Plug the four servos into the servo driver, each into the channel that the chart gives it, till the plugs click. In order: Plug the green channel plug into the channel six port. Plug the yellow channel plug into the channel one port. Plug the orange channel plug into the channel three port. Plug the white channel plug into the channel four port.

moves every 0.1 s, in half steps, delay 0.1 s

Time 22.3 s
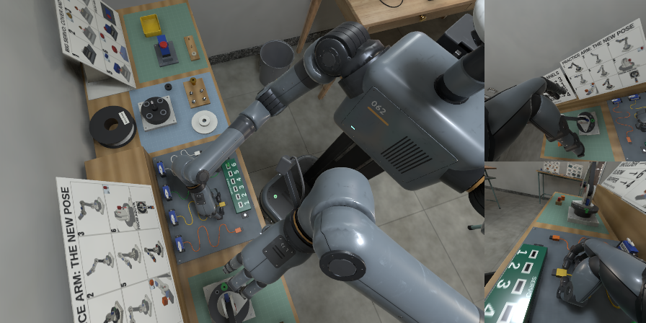C570 R492747295542590508507506400005t518530607i525559609m506544575r487540567e534692372 L513632254500600500575500566096t517513622i529394623m506393625r482393621e602601217

Rt500507497i499493495m500500498r500500498
Rt501513495i499489492m500500497r500500497
R499500498t501514494i499487492
R500496500t501512495i499489493m500500497r500500497
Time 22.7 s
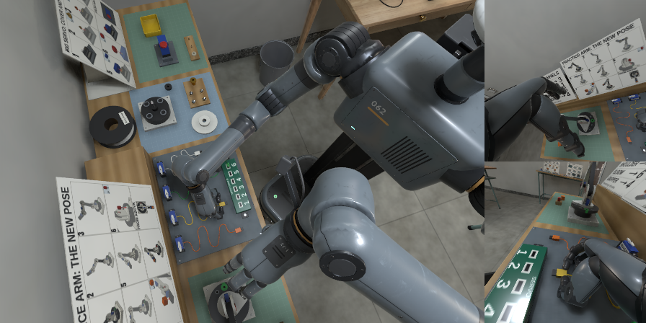C570 R492747295542590508507506400003t518531607i525557608m506544573r487540565e534692372 L512632254500600500575500566096t517513622i529394623m506393625r482393621e602601217

R500488500498500505500t501511495m500500497r500500497
R500478500497500512500t502506497i500493496m500500497
R502472499493500520500t502504498i500495497m500500497r500500497
R505470502490500528500m500500497
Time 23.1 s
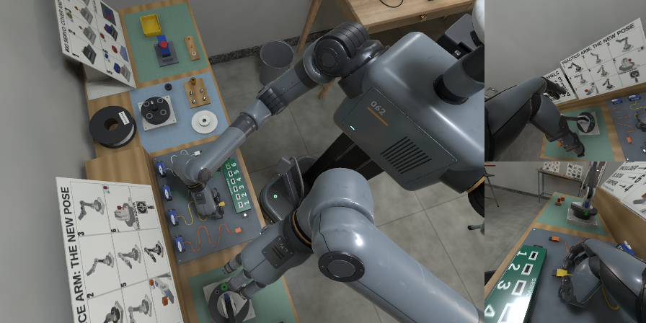C570 R492745295538592507506505400003t517532607i525557608m506544569r487540562e535692374 L512632254500600500575500566096t517513622i529394623m506393625r482393621e602601217

R507468501488500533500m500500497r500500497
R509468501486500534500t501507498i499493497m500500497r500501497
R513468501486498534500
R518470501489498535500t501509498i499491496m500501498
